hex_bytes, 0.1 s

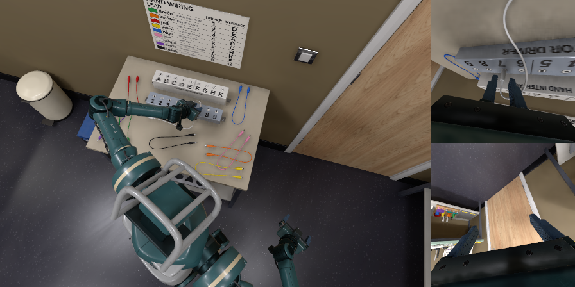R 387 1245 91, 52 71 48, -68 0 73, 110. L -53 1263 674, 45 71 54, -77 0 64, 24. Base. Camera 1344, 3 93 35, 100 -3 0

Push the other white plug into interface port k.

8008008008008008000007C37FF74F800800800B53800800800
